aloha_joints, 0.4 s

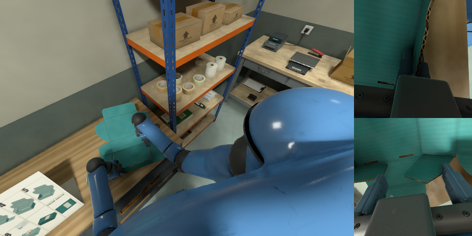R joints -18 20 81 0 -100 -61, 537 -68 94, 2 0 -100, 98 -19 2, 94. L joints -2 2 89 16 -94 -98, 438 144 18, -4 -27 -96, -98 18 -1, 7. Torso joints 816. Base. Camera 89 -38 872, 51 -30 -81, -51 -86 0
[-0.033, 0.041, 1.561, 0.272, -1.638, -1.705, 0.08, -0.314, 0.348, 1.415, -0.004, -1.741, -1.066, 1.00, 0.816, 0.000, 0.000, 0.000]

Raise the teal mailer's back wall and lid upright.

[-0.041, 0.050, 1.511, 0.260, -1.596, -1.690, 0.00, -0.352, 0.252, 1.537, 0.006, -1.792, -1.020, 1.00, 0.814, 0.000, 0.000, 0.000]
